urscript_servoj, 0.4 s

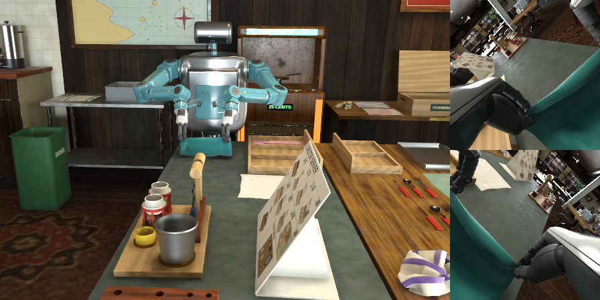R joints 76 25 -73 87 40 -76 58, 601 -97 98, 0 0 -100, 100 5 0, 0, tips 15 37 125, 20 50 125, 3 48 125. L joints 75 25 -71 88 39 -76 57, 603 99 98, 1 0 -100, -100 6 -1, 0, tips 16 -41 123, 22 -55 125, 4 -55 125. Torso joints 323. Base. Camera 2459 190 601, -96 -5 -28, -5 100 1
servoj([1.3288, 0.4306, -1.2801, 1.5245, 0.7027, -1.3251, 1.0127]) # right
rq_move(255) # right
set_thumb([0.015, 0.037, 0.125]) # right
set_index([0.020, 0.050, 0.125]) # right
set_middle([0.003, 0.048, 0.125]) # right
servoj([1.3019, 0.4290, -1.2430, 1.5280, 0.6762, -1.3322, 0.9904]) # left
rq_move(255) # left
set_thumb([0.016, -0.041, 0.123]) # left
set_index([0.022, -0.055, 0.125]) # left
set_middle([0.004, -0.055, 0.125]) # left
set_torso([0.323])
set_base([0.000, 0.000, 0.0000])

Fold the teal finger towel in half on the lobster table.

servoj([1.3254, 0.3917, -1.2819, 1.4214, 0.6693, -1.2600, 0.9864]) # right
set_thumb([0.017, 0.058, 0.118]) # right
set_index([0.019, 0.037, 0.121]) # right
set_middle([0.004, 0.043, 0.123]) # right
servoj([1.3032, 0.3895, -1.2427, 1.4170, 0.6586, -1.2643, 0.9489]) # left
set_thumb([0.017, -0.050, 0.120]) # left
set_index([0.021, -0.048, 0.122]) # left
set_middle([0.004, -0.052, 0.123]) # left
